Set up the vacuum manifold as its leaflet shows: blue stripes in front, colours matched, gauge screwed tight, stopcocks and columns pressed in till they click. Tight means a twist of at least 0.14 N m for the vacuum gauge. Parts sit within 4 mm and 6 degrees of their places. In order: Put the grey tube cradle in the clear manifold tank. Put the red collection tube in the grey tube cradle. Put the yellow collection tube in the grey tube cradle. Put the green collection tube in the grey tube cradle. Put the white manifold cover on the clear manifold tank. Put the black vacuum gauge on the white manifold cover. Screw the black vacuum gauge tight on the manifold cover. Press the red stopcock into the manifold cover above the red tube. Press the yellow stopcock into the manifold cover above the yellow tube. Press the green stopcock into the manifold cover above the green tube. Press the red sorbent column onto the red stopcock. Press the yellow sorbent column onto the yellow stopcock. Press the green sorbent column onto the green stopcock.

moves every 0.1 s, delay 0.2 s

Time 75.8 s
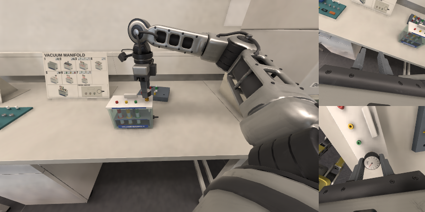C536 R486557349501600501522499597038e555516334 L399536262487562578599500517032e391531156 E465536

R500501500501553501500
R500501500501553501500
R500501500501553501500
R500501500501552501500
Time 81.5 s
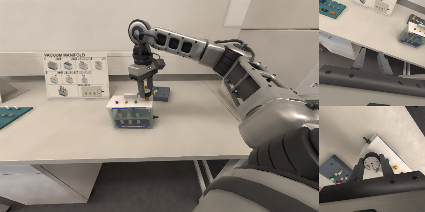C536 R486558349501600501444501417038e554521335 L399536262487562577599500517032e391531156 E465536

R500500500500519500500
R500500500500541500500
R500500500501553501500
R500500500501555501500e501495499
R500500500501556501500
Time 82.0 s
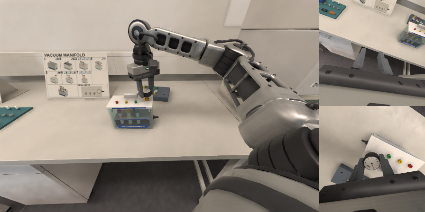C536 R486558349501600501417501445038e554520335 L399536262487562577599500517032e391531156 E465536

R500500500501556501500
R500500500501556501500
R500500500501556501500
R500500500501556501500e502493498
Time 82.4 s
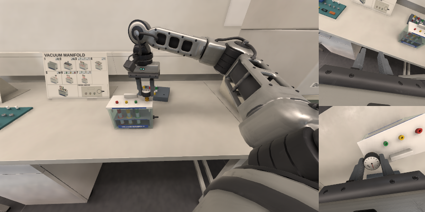C536 R486558349501600501403501524038e554519334 L399536262487562578599500517032e391531156 E465536

R500500501501556501500
R500500501501556501500
R500500501501556500500
R500500501501556500500
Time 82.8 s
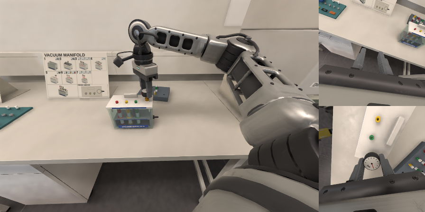C536 R486558349501600500453500588038e555517334 L399535262487562578599500517032e391531156 E465536

R500500500502556500500
R500500500502556500500e501494498
R500500501501556500500
R500501501501556500500
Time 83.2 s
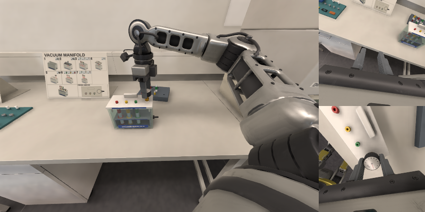C536 R486558349500600500533499594038e555516334 L399535262487562578599500517032e391531156 E465536

R500500501501556500500
R500500501501556499500
R500500500501556499500e499492498
R500501500501556499500
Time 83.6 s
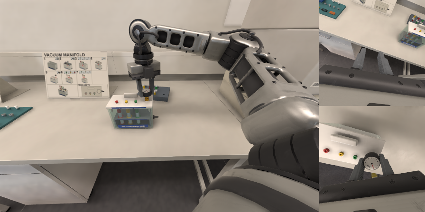C536 R486558349500600500592500539038e556514333 L399535262487562578599500517032e391531156 E465536

R500500500501556499500
R500500500501556499500
R500500500501556499500
R500500500501556500500e500493498
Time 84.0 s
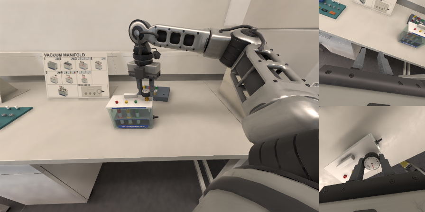C536 R486558349500600500591500458038e556512332 L399535262487562578599500517032e391531156 E465536

R500500500501554500500
R500500500500537500500
R500500500500516500500
hold
